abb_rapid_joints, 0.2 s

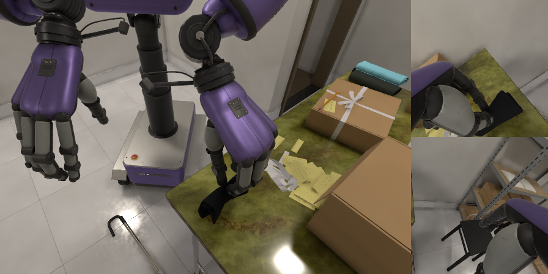R joints 101 14 -99 103 -123 82 -87, 750 37 914, 0 0 -100, 100 0 0, 168, tips 26 -18 216, 37 182 218, 7 183 219, -22 184 213, -49 181 180. L joints -55 143 41 109 65 -70 122, 802 418 869, 3 0 -100, -71 -71 -2, 0, tips 37 -68 217, 38 -101 216, 10 -76 130, -17 -71 117, -37 -68 105. Torso joints 400. Camera 1140 380 1355, -71 -5 -71, -9 100 1
T_ROB_R: MoveAbsJ [101.1,14.4,-99.2,103.1,-123.2,81.7,-86.5], vmax, fine, tool0;
T_ROB_R: g_MoveTo 168.0;
T_ROB_R: Set_thumb [26.2,-18.5,216.2];
T_ROB_R: Set_index [36.9,182.3,218.3];
T_ROB_R: Set_middle [6.9,183.1,219.3];
T_ROB_R: Set_ring [-21.9,183.8,212.8];
T_ROB_R: Set_little [-49.1,180.7,180.0];
T_ROB_L: MoveAbsJ [-55.4,143.0,41.2,109.1,65.3,-69.6,121.6], vmax, fine, tool0;
T_ROB_L: g_MoveTo 0.0;
T_ROB_L: Set_thumb [37.1,-68.4,217.3];
T_ROB_L: Set_index [38.3,-101.1,216.5];
T_ROB_L: Set_middle [10.4,-76.3,129.8];
T_ROB_L: Set_ring [-17.2,-70.8,116.8];
T_ROB_L: Set_little [-37.4,-68.0,104.6];
Set_torso [399.7];

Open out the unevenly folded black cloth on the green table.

T_ROB_R: MoveAbsJ [101.1,14.5,-99.2,103.2,-123.4,81.7,-86.4], vmax, fine, tool0;
T_ROB_L: MoveAbsJ [-55.4,144.5,41.8,111.6,66.9,-71.2,123.7], vmax, fine, tool0;
T_ROB_L: Set_thumb [38.7,-81.1,213.2];
T_ROB_L: Set_index [37.0,-89.4,212.0];
T_ROB_L: Set_middle [10.4,-76.3,129.7];
T_ROB_L: Set_ring [-17.3,-70.9,116.7];
T_ROB_L: Set_little [-37.0,-68.4,104.1];
